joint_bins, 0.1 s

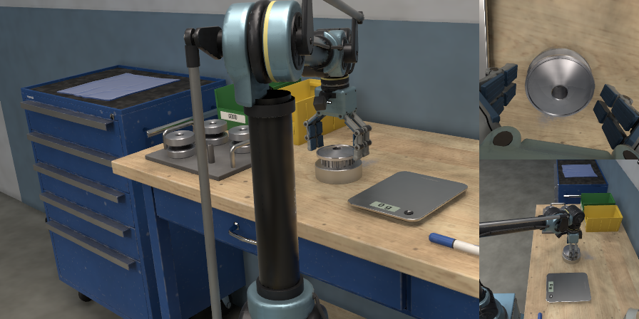R joints -28 1 103 0 90 28, 740 251 59, 0 0 -100, 0 100 0, 120. Camera -406 -653 570, 64 69 -33, 71 -70 -9

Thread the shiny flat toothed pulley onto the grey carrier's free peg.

128 128 128 128 128 128 254
